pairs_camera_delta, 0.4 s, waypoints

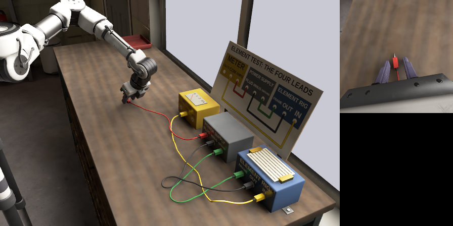R -176 -61 1303, -40 47 79, 72 -38 58, 36. Base. Camera 671, 0 -84 -54

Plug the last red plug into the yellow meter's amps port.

position x=+0 y=+0 z=+0 rotation rx=+0.0 ry=+0.0 rz=+0.0 grip=-36 | base forward=-1 left=+0 turn_left=+0.0
